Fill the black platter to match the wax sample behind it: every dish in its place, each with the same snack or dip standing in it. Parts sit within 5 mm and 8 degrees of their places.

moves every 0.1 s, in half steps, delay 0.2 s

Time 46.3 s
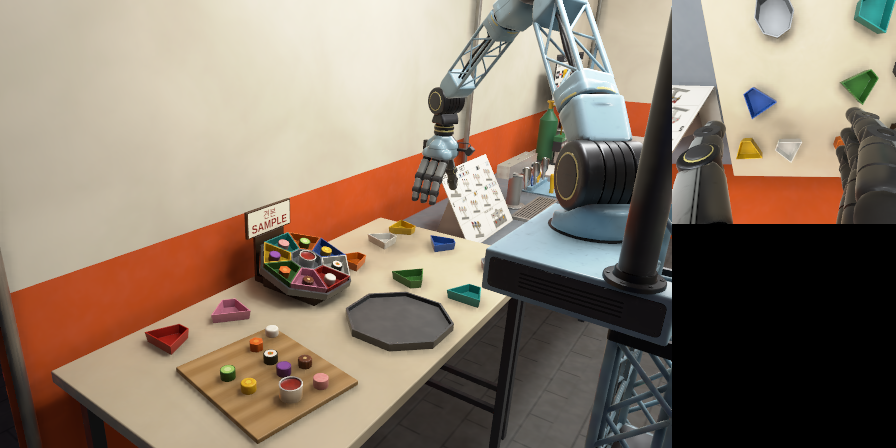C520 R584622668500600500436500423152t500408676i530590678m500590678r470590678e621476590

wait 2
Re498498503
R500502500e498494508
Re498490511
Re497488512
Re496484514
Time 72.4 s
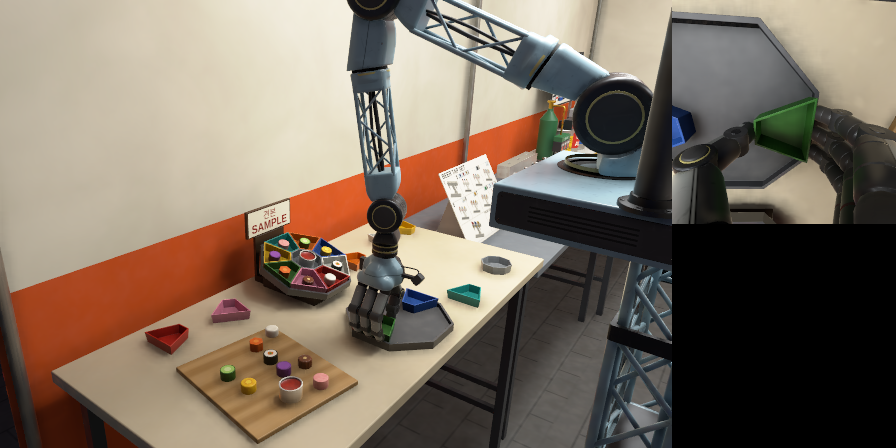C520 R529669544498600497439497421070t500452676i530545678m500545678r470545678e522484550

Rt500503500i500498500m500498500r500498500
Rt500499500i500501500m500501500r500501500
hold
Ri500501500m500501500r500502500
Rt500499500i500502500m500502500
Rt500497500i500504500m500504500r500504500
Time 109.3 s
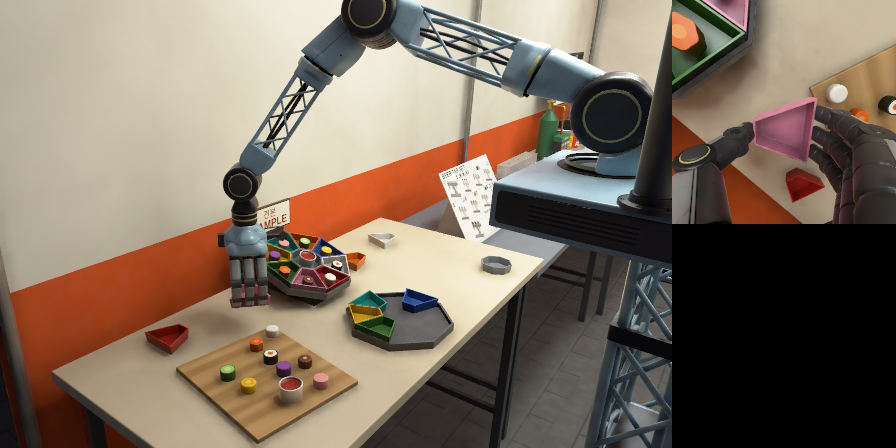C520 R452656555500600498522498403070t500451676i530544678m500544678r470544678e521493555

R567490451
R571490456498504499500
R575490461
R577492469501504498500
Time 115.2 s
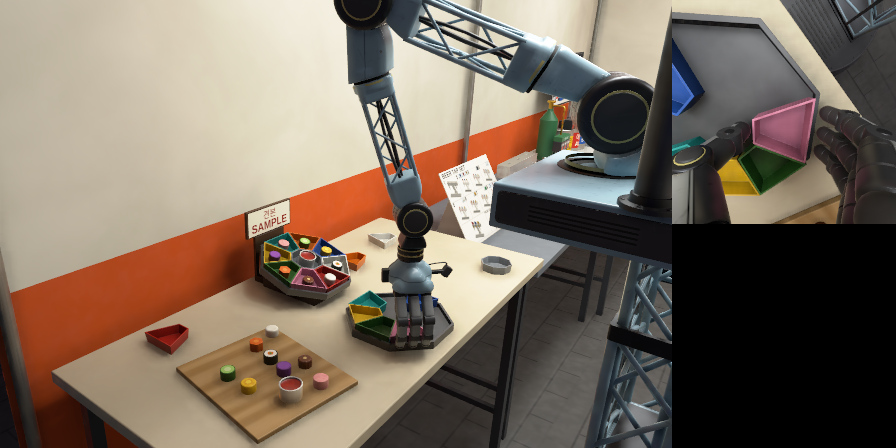C520 R545669539501600498513497401090t500442676i530555678m500556678r470556678e516488538

R501500494
R501500494
R500500496
R499500497
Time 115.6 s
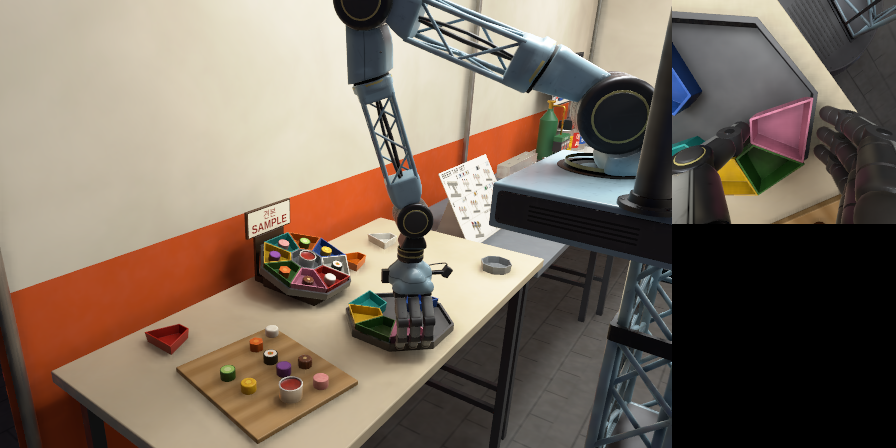C520 R545669538501600498513497401090t500442676i530555678m500556678r470556678e516488537

R499500497
hold
R501500498
hold
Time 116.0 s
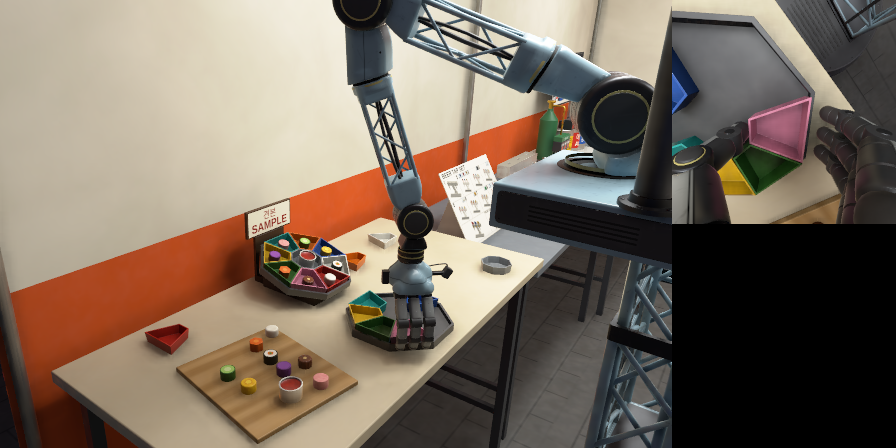C520 R545669537501600498513497401090t500442676i530555678m500556678r470556678e516488536

hold
hold
R500492504
R499480506
R499460506
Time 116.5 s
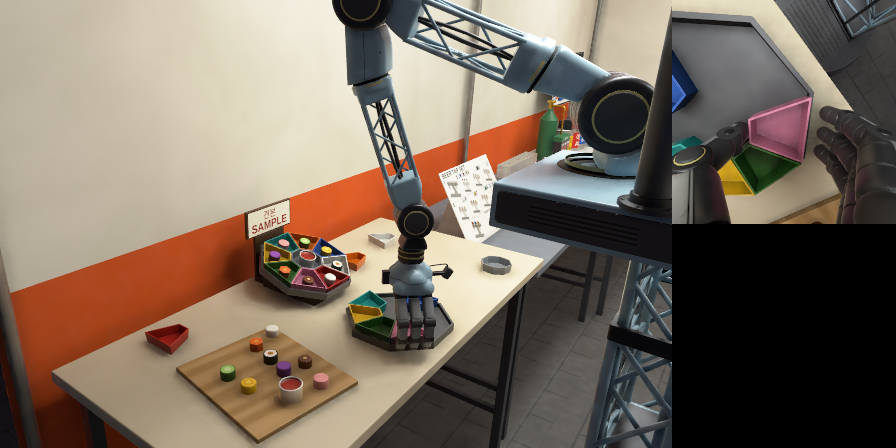C520 R545669537501600498513497401090t500442676i530555678m500556678r470556678e516487536

R495446504t500498500i500503500m500502500r500501500
R477448500499502502500r500502500
R455462497500506500500
R434478493500512500500
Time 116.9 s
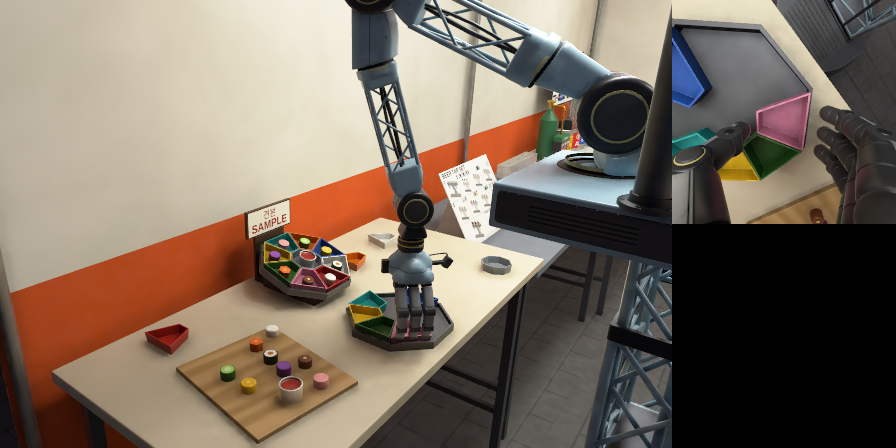C520 R544660538501600498513498401091t500442676i530556678m500556678r470556678e522476537

R421488488500514500500t500499500
R419496487498514499500
R418498486498514499500
R418498486500516500500
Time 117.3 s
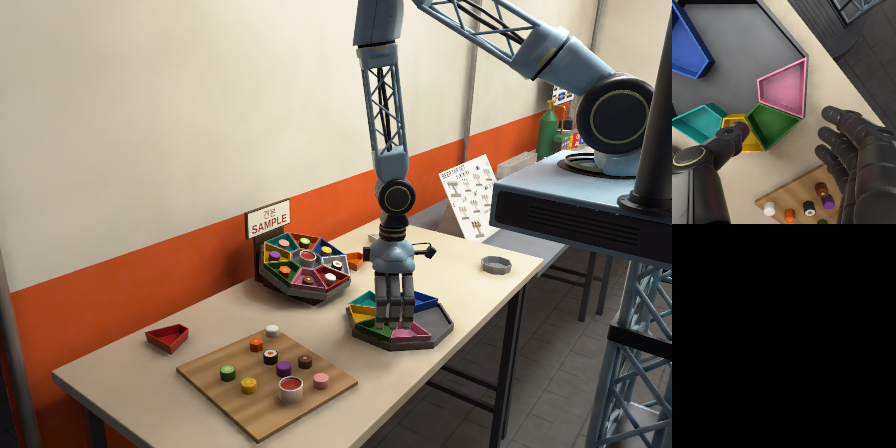C520 R529655536500600498504498400094t500441676i530558678m500558678r470558678e525470537

R418496486500516500500
R417494487499514502500
R416492492499514502500
R416492492500514500500
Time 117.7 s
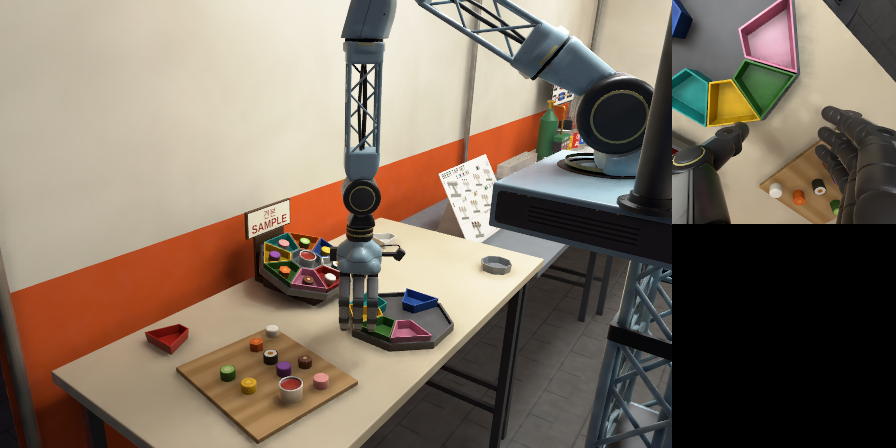C520 R511655533501600497492497400094t500440676i530558678m500558678r470558678e524471535

R415492491502514501500
R414492488501514503500
R416492489499514502500
R415494491500514500500
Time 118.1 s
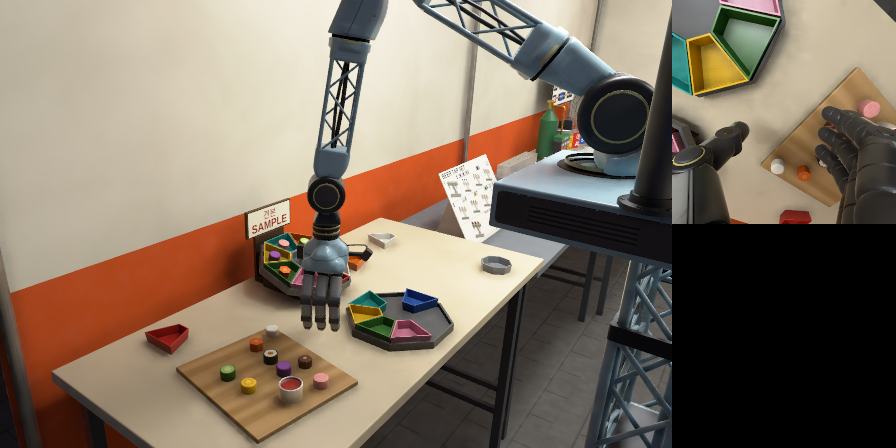C520 R492653531500600498481498402094t500440676i530558678m500558678r470558678e523473533

R411496489500516500500
R411496493499514502500
R413498501501514503500e481528484
R417502506501514503500
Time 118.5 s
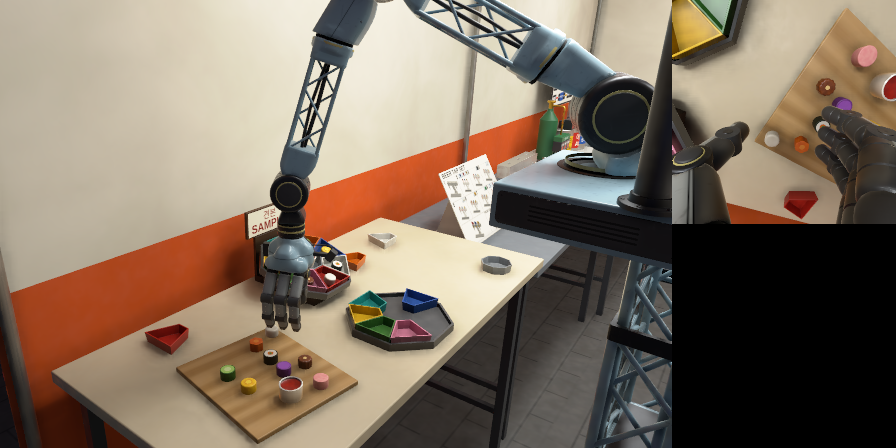C520 R473652529500600497470497405094t500440676i530558678m500558678r470558678e519477530

R415504505500512500500
R418506509500512500500
R418504512501514503500
R418502509501514503500
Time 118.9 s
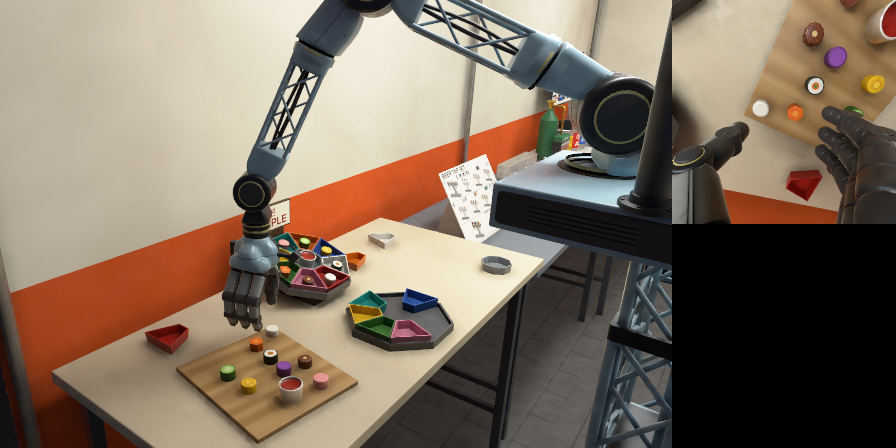C520 R454652530500600497461498408094t500440676i530558678m500558678r470558678e514486528

R414502507499512502500
R413504509499512502500
R413504509502514501500
R416502508502514501500e477562479
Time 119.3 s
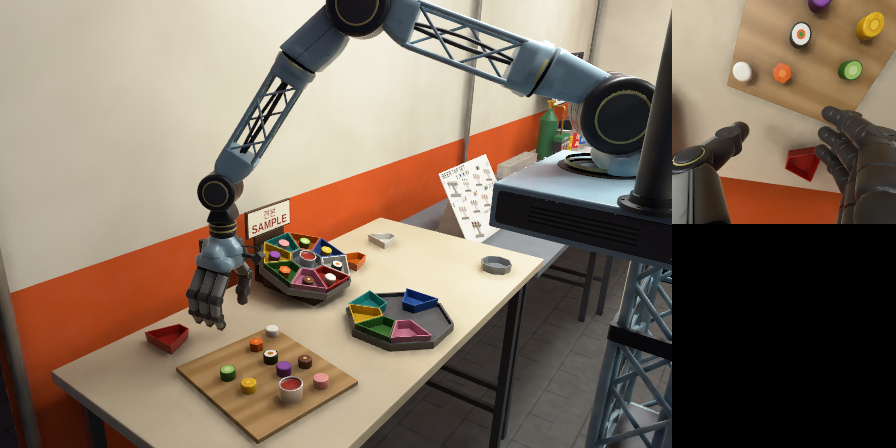C520 R438653531499600497453497412094t500440676i530558678m500558678r470558678e511494527

R415502505501512503500
R416504508501512503500
R423510512501512503500
R443524505501508503500
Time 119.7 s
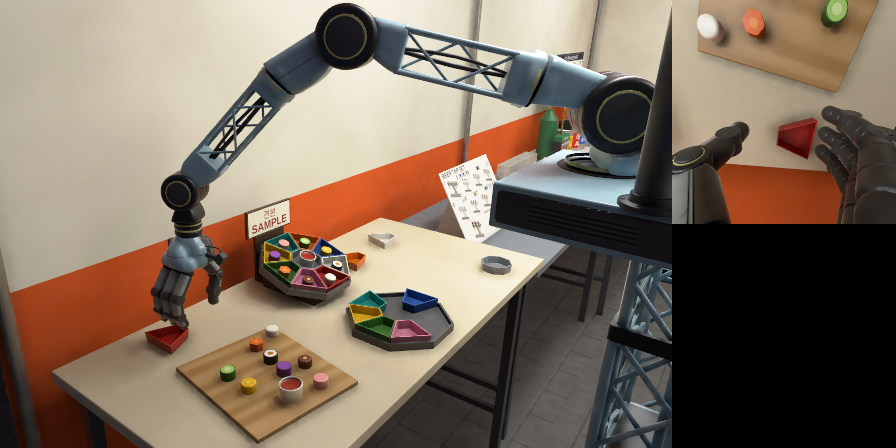C520 R416653533499600498443498418094t500440676i530558678m500558678r470558678e505513524

R468538499499506502500
R486534496
R496522500
R500510500
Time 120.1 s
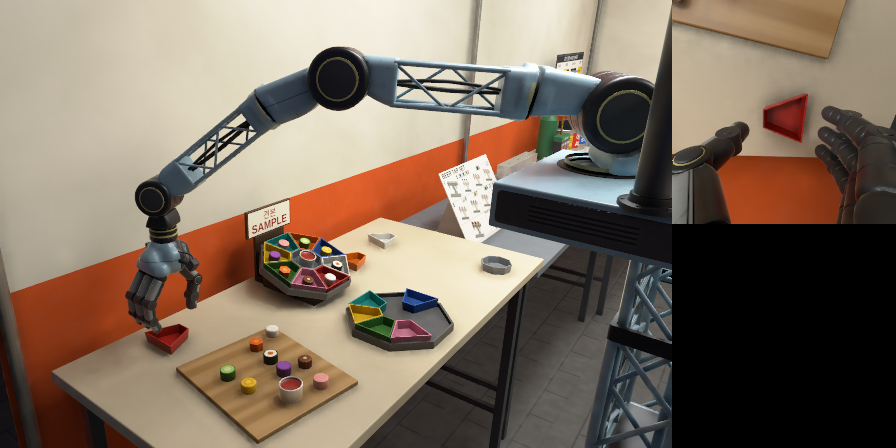C520 R406659534499600497438497422094t500440676i530558678m500558678r470558678e503529523

hold
hold
hold
R500504500
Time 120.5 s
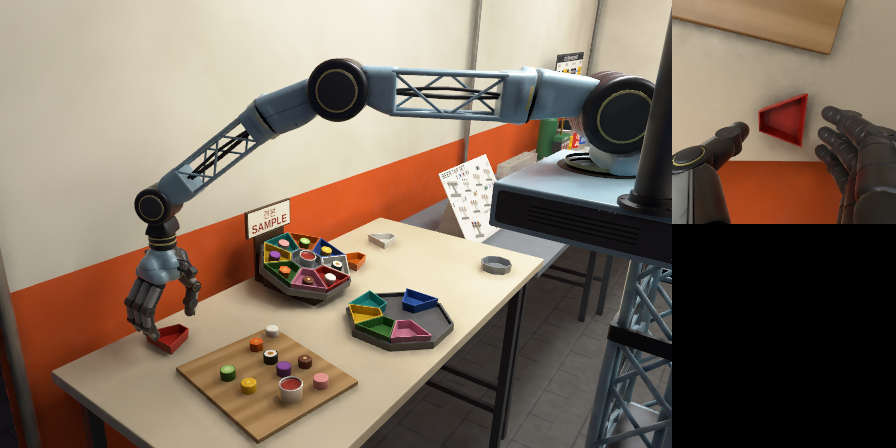C520 R405662534498600497438497422094t500440676i530558678m500558678r470558678e503530523

R500510500
R502522501
R503528502
R503532502500498500500
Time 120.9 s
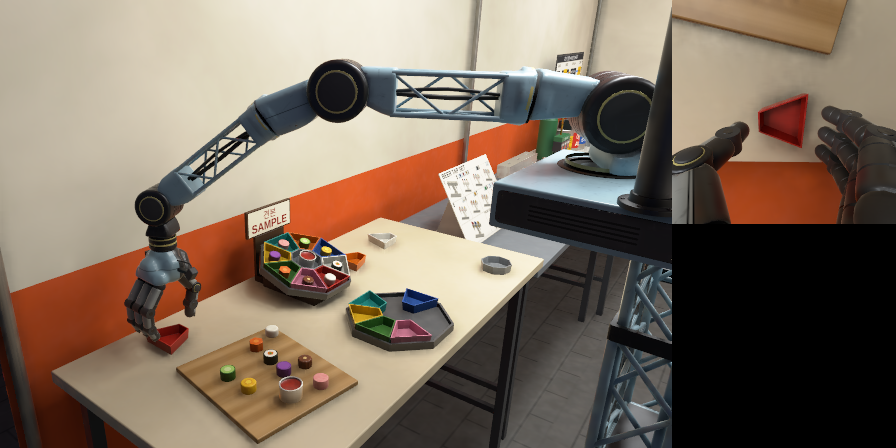C520 R405663534498600498438497422094t500440676i530558678m500558678r470558678e503532523

R503530502
R502524501
R502516501
hold
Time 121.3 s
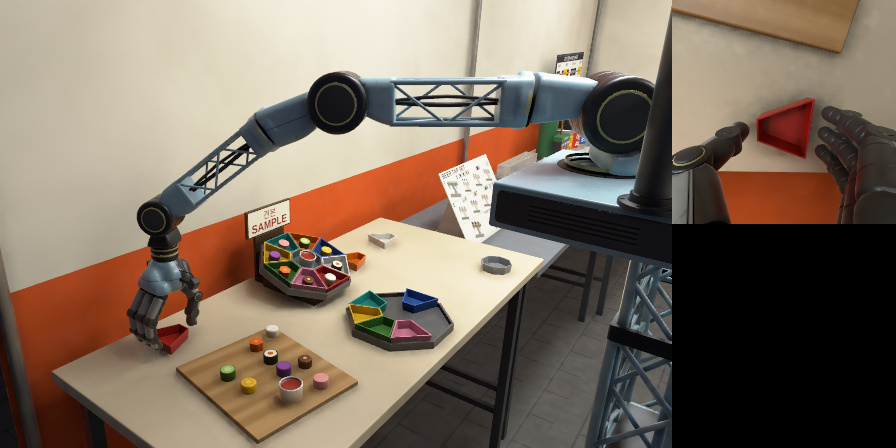C520 R406669534499600497439497421094t500440676i530558678m500558678r470558678e503536524

R499500502
hold
hold
hold
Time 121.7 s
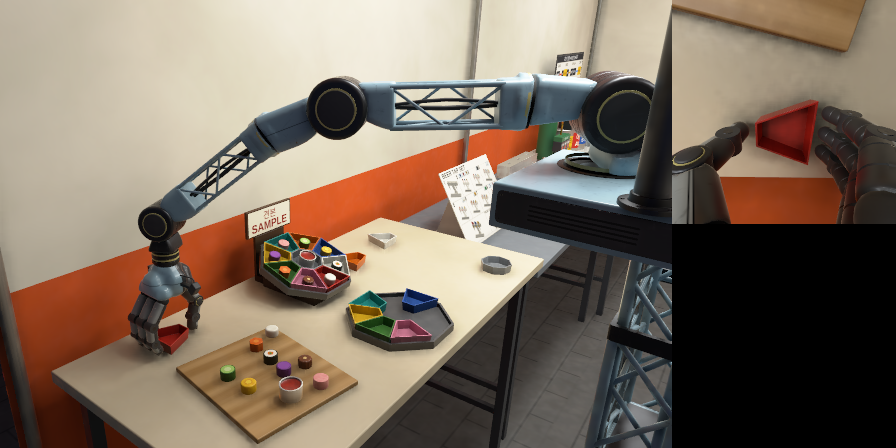C520 R406671535498600498439497421094t500440676i530558678m500558678r470558678e503539524

Rt500503500i500497500m500497500r500497500
Rt500505500i500495500m500495500r500495500
hold
Ri500495500m500495500r500495500
Rt500503500i500495500m500495500r500495500
Rt500504500i500495500m500495500r500495500
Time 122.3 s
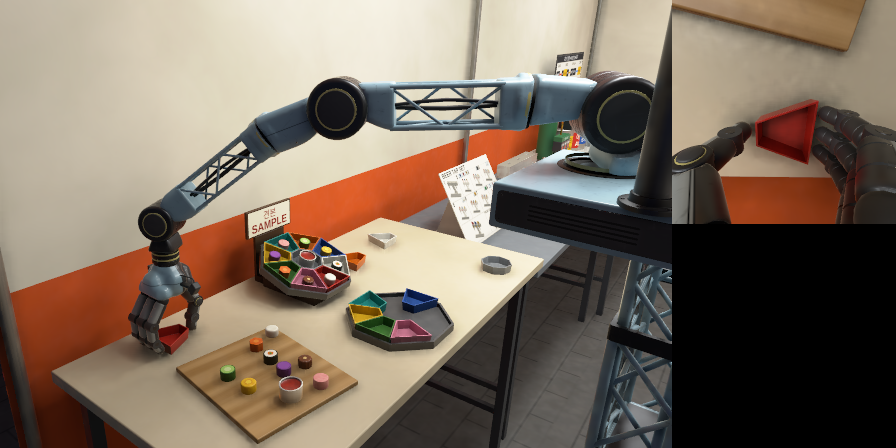C520 R406671535498600498439497421086t500444676i530554678m500553678r470554678e503538524

Rt500505500i500495500m500495500r500495500
Rt500505500i500495500m500495500r500495500
Rt500505500i500495500m500495500r500495500
Rt500505500i500495500m500495500r500495500
